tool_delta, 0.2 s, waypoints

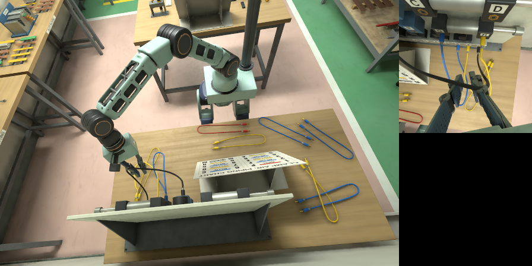R -313 703 203, 9 97 -22, -90 -2 -43, 21. Base. Camera 967, -10 89 45, 99 11 0

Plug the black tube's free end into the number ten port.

R484489520498482499499 B500500500
